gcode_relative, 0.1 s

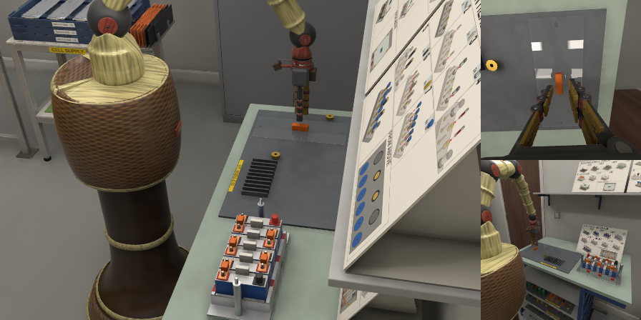R 587 141 80, -1 -1 -100, 7 100 -1, 34. Base. Camera 707 -1544 1136, -16 79 -59, 99 16 -4

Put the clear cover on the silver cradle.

G91 G1 X0.5 Y-1.2 Z0.1
